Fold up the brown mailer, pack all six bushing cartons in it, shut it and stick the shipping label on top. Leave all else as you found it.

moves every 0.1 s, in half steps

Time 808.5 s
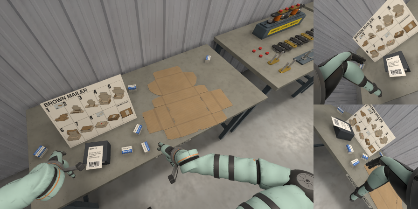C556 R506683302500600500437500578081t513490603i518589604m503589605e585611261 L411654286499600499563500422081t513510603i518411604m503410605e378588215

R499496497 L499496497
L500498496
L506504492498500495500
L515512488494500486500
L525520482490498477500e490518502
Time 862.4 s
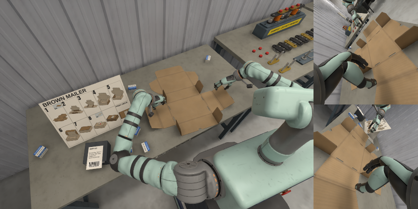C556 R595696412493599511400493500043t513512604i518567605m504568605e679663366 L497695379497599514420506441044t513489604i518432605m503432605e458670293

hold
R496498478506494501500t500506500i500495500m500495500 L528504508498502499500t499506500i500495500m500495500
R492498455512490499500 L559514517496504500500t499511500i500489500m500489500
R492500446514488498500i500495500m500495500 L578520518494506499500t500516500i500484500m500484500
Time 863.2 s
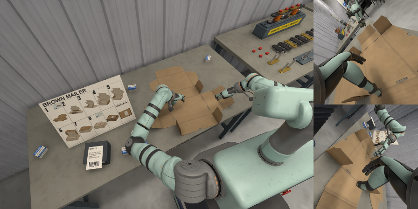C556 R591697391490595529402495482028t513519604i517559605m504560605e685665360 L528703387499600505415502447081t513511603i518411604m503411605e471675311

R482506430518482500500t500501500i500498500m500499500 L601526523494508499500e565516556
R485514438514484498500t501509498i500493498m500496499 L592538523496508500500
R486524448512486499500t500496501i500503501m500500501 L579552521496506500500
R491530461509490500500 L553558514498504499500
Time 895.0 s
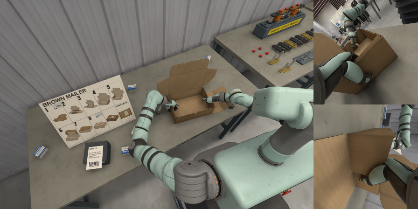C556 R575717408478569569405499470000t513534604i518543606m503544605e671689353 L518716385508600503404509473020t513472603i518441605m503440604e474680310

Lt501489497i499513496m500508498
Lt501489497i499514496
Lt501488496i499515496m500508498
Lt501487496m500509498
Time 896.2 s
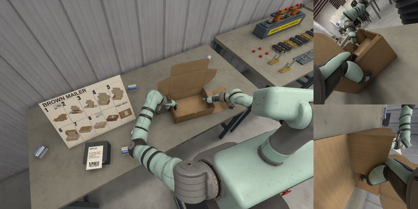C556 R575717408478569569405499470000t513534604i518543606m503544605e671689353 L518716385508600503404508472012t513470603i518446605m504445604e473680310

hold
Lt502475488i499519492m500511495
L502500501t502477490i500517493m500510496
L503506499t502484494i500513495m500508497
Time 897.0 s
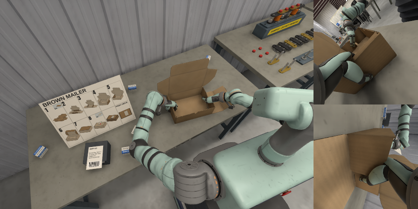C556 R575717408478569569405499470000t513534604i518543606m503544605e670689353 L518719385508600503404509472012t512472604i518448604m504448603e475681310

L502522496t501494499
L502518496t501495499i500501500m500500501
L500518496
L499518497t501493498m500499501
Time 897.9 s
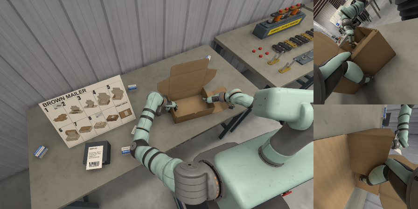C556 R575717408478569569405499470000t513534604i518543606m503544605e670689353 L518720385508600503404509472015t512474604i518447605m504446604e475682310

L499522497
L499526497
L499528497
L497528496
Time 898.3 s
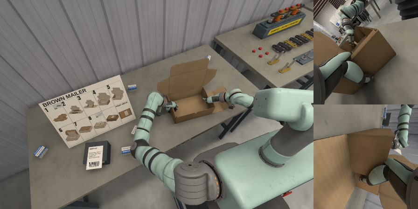C556 R575717408478569569405499470000t513534604i518543606m503544605e670689353 L518720385508600504404508472015t513475604i518448605m504446604e475682310

hold
hold
hold
L494506495
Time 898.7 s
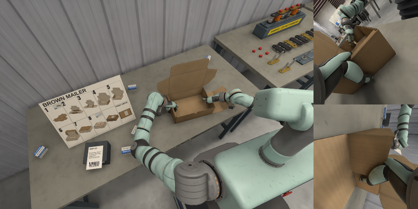C556 R575717408478569569405499470000t513534604i518543606m503544605e670689353 L518721385507600503404508472015t513475604i518448605m504446604e476682310

L493490496
L495490497m500501500
L497492496i500503499
Lt500496499
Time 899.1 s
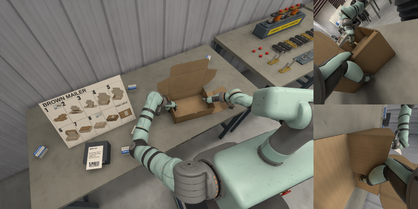C556 R575717408478569569405499470000t513534604i518543606m503544605e671690353 L517719385508600503404508472012t513472604i518447605m504446604e474681309

Lm500501500
hold
R500504500t502522489i498484492m500496498 Lt500493498i500504499m500502500
R495504497t501508497i499494498m500499499 L501504498t502483493i499511496m500505498
R488504496t500499500i500501500m500501500 L501508498t503472487i499518493m500509497
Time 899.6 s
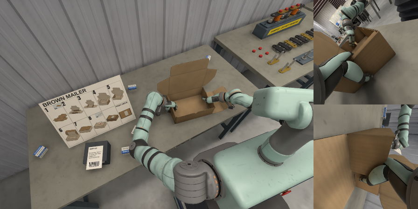C556 R574717408478569569405499470000t513533604i518543606m503544605e670690353 L517720385508600503404508472009t513471604i518450604m504449604e474681309

R485500494t500499500i500501500m500502500 L501506498t504470485i499517493m500508497
R483492493500500500500t500498500i500503500m500502500 Lt504470485m500506498
R488468494485500494500t500499499i500503500m500503500 Lt504470484
R496444495469500491500t500497499i500509500m500506500 L501506498501500498500
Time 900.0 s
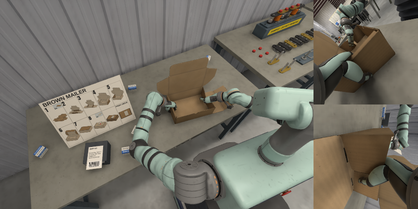C556 R571714406479573565405499470004t513529605i518544606m503546605e667689356 L517720385507600503404508472004t513469603i517453603m503452603e474681309

R505432496456502489500t500491499i500516499m500511500 Li500515493m500506497
R516430490449502485500t500486500i500519498m500513500
R536442469452500484500t500489500i500513499
R552460448457500487500t500495500i500505500e535446511 L502506496
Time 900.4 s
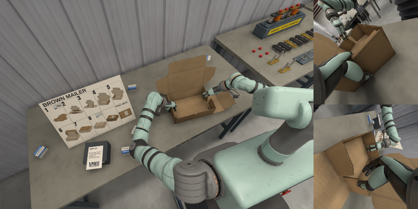C556 R576701402488592537404499472029t513518604i518561605m503559605e669673368 L517720385508600504404508472003t514469603i524454603m503452603e474681309

R543498452474500493500
R521530468490500497500
R493530478
R473514486
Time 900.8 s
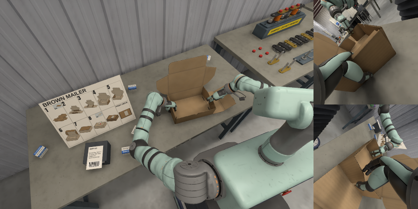C556 R581705394491596527404499472031t513517604i518561605m503561605e673672366 L518720385507600504404508472003t514469604i524454603m503452603e475681309

R467502490
R469490491 Li493515492m501506497
R485464499
R503442506
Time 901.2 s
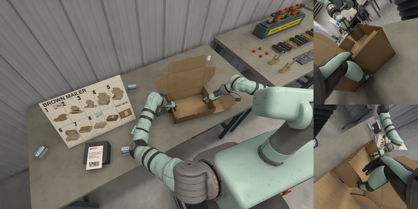C556 R575702393492596527404499472031t513517604i518561605m503561605e668672369 L517720385507600504404508472003t513468603i517453604m503452603e474681309

R525438517 Lt504472485i500515493
R545446526
R563468530499500502500e545474483
R576492531495502504500e551490466
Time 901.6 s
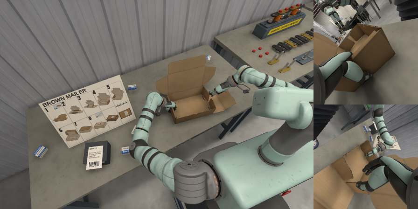C556 R584691398491596526404499472031t513517604i518561605m503561605e675663369 L517720385508600503404508472003t513468603i515453603m504452603e475681309

R584510534491508513500e556504453
R584524539484512521500e552518444
R583540541478516529500
R581550540475520535500 Lt503472485m500508496
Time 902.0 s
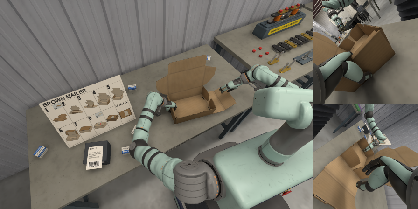C556 R600695405480596518404484479031t513517604i518561605m503561605e686667357 L517720385507600503404508472003t513468603i515453603m504452603e475681309

R577552538477522535500
R571548537478520534500
R562542532481516528500
R546536524484514523500
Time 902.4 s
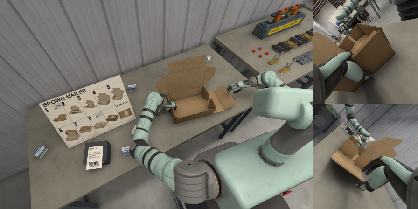C556 R618707414454589505411454501031t513517604i518561605m503561605e687676348 L517720385507600503404508472003t513468603i515453603m503452603e475681309

R510532507
R474532493496502503500
R462528487
R464522486m501502501
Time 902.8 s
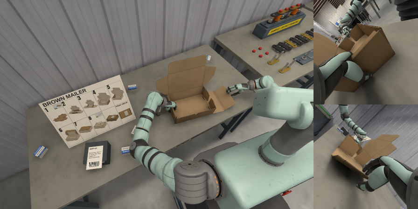C556 R616714414449586503414449506031t513517604i518561605m503560605e684682347 L518720385507600503404508472003t513468603i515453603m503452603e475681309

R470518489501500498500
R478516491
R488508494
Lt502472485
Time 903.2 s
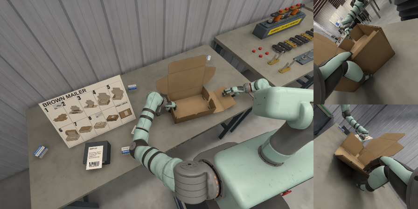C556 R611718412450586503414450506032t513517604i518561605m504561606e682685347 L518720385507600503404508472003t513468603i515453603m503452603e475681309

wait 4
R498496499
hold
R499496497
hold
Lt501473486m501509495
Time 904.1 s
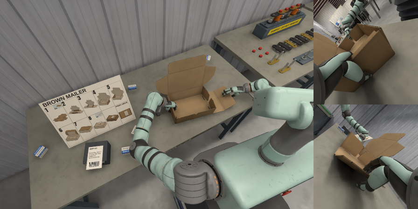C556 R611717412450586503414450506032t513517604i518561605m504561606e682684346 L518720385507600503404508472003t512468603i515453603m503452603e475681309

Rt500502500i500498500m500497500
R497496496500496496500t500505500i500495500m500494499
R497492494500492491500
R488484494500486487500i500495500m500495500
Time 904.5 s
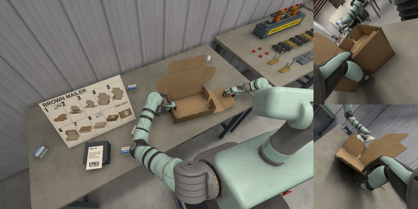C556 R610717411454589501411454502023t513521604i518557605m504556605e682683348 L518720385507600503404508472003t512469603i515453603m503452603e475681309

R480476494501480480500t500503500i500495500m500496500
R472474492500476473500t500503500i500495500m500496500
R466472491502472470500t500503500i500495500m500495500
R465474493504470471500t500499500i500495500m500495500
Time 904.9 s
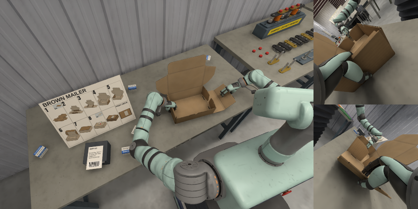C556 R604712410473596495405473483015t513524604i518551605m504551605e680675358 L518720385508600503404508472003t512468603i515453603m503452603e475681309

R465478493507474474500i500495500m500496500
R478486495504484484500i500495500m500495500
Ri500495500m500495500
Ri500494500m500495500
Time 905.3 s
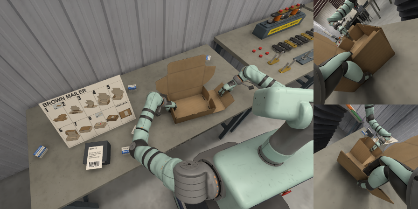C556 R601710409483598495405482473012t513521604i518546606m504546605e676671364 L518720385508600503404508472003t512468603i515453603m503452603e475681309

Rt500501500i500496500
Rt500507499i500497498m500500499
Rt501514497i499493496m500498498
Rt501520494i499490494m500496497
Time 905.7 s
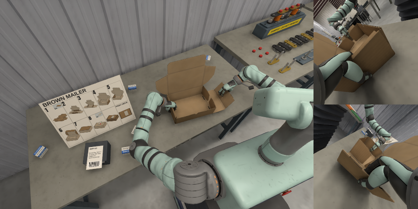C556 R601710409483598495405482473002t513527603i517540603m504543604e676671364 L518720385508600503404508472003t512468603i515453603m503452603e475681309

hold
Rt501516495i499491496m500496499
Ri499490496
Ri500489496m500496499
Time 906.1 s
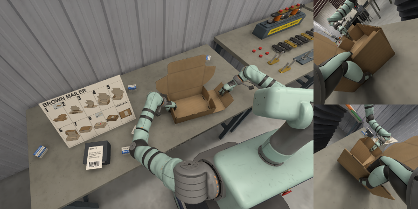C556 R601710409483598495405482473000t513529603i516540604m504541604e676671364 L518720385508600503404508472003t512468603i515453603m503452603e475681309

Rt502517494i501488495m500495498
R495490497502500496500i499487494 Lt500473486m501509495
R490480497503500495500
R487474495502500492500
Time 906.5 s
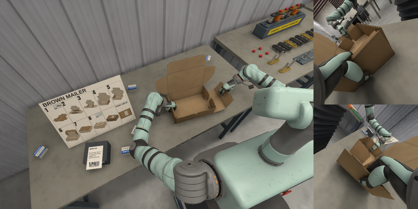C556 R600707409486599496405485473000t513528604i517539604m503540604e676670365 L518720385508600503404508472003t512468603i515453603m504452603e475681309

R483472493503500490500
R478468491504500488500
R473464491505500487500
R467464490503500486500
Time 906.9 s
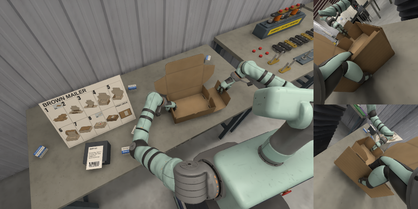C556 R596702408494600499404494473000t513528604i518538604m503539604e674665369 L517720385508600503404509472003t511469603i515453603m504452603e475682309

R462464487503500486500
R458466485506500485500
R455470486506500485500
R451474486504500484500 L501504498
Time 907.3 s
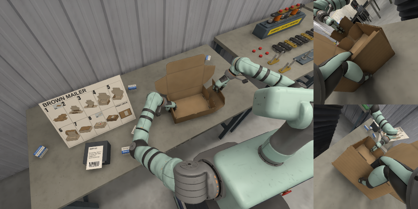C556 R587694405508600503404508473000t513528604i518539604m503540604e668659375 L518720385508600503404508472003t511469603i515453603m504452602e475681309

R447480484504500484500
R446486483506498485500
R445490480506498485500
R445496480504500484500
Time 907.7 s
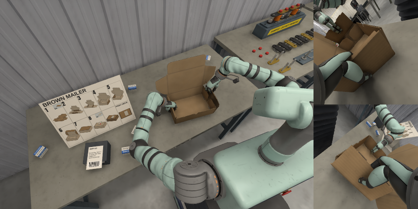C556 R577692402519598506406520473000t513528604i518539604m503540604e656655382 L518720385507600503404508472003t511469603i515453603m504452602e475681309

R448502482503500486500
R465502489504500493500
hold
R496500498499500502500 Lm500509494
